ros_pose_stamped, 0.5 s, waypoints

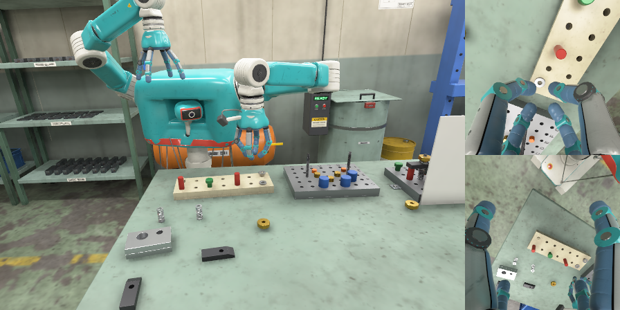R 353 39 322, 0 0 -100, 0 100 0, 126, tips 0 -73 123, 72 0 123, 0 72 123, -72 0 123. L 454 339 121, 0 1 -100, -8 -100 -1, 24, tips 0 19 123, 19 0 123, 0 -19 123, -19 0 123. Base. Camera 1156 452 395, -91 -22 -36, -22 97 -4
right_pose: {position: {x: 0.3526, y: 0.0392, z: 0.3218}, orientation: {x: 0.000, y: -1.000, z: 0.000, w: 0.001}}
right_gripper: {position: 0.1261}
right_thumb: {thumb_x: 0.0000, thumb_y: -0.0725, thumb_z: 0.1232}
right_index: {index_x: 0.0724, index_y: 0.0000, index_z: 0.1233}
right_middle: {middle_x: 0.0000, middle_y: 0.0724, middle_z: 0.1233}
right_ring: {ring_x: -0.0724, ring_y: 0.0000, ring_z: 0.1233}
left_pose: {position: {x: 0.4538, y: 0.3389, z: 0.1214}, orientation: {x: -0.999, y: 0.042, z: 0.001, w: 0.003}}
left_gripper: {position: 0.0241}
left_thumb: {thumb_x: 0.0000, thumb_y: 0.0186, thumb_z: 0.1234}
left_index: {index_x: 0.0191, index_y: 0.0000, index_z: 0.1229}
left_middle: {middle_x: 0.0000, middle_y: -0.0189, middle_z: 0.1229}
left_ring: {ring_x: -0.0190, ring_y: 0.0000, ring_z: 0.1229}
base: {forward: 0.0000, left: 0.0000, turn_left: 0.000}

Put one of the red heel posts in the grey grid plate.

right_pose: {position: {x: 0.3527, y: 0.0393, z: 0.3219}, orientation: {x: 0.000, y: -1.000, z: 0.000, w: 0.000}}
left_pose: {position: {x: 0.4578, y: 0.2939, z: 0.0974}, orientation: {x: -0.998, y: -0.065, z: 0.001, w: 0.000}}
left_gripper: {position: 0.0242}
left_thumb: {thumb_x: 0.0000, thumb_y: 0.0188, thumb_z: 0.1235}
left_index: {index_x: 0.0188, index_y: 0.0000, index_z: 0.1231}
left_middle: {middle_x: 0.0000, middle_y: -0.0190, middle_z: 0.1230}
left_ring: {ring_x: -0.0191, ring_y: 0.0000, ring_z: 0.1230}
